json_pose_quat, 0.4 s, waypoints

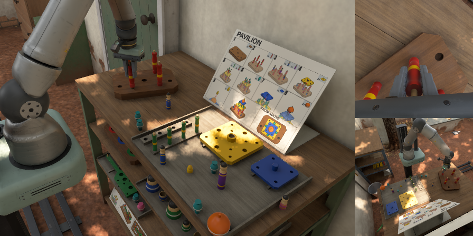R 456 264 959, 0 0 -100, -61 79 0, 21. Base. Camera -2 -743 1533, 46 67 -59, 83 -56 0
{"arm": {"position": [0.456, 0.264, 0.959], "rotation": [0.002, -0.324, 0.946, 0.000], "gripper": 0.021}, "base": [0.000, 0.000, 0.000]}

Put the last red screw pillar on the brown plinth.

{"arm": {"position": [0.456, 0.265, 0.958], "rotation": [0.002, -0.093, 0.996, -0.001], "gripper": 0.000}}
